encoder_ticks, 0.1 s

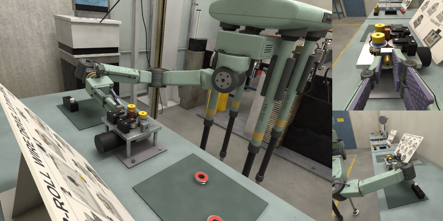R joints 77 74 -74 84 -33 94 -77, 677 -116 96, -5 96 -27, 100 5 -1, 19. Torso joints 618. Base. Camera 958 459 390, -60 -68 -43, -77 63 9
2928,2895,1204,3004,1678,3120,1176,19,618,0,0,2048

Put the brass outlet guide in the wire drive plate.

2926,2895,1204,3004,1678,3120,1176,28,618,0,0,2048
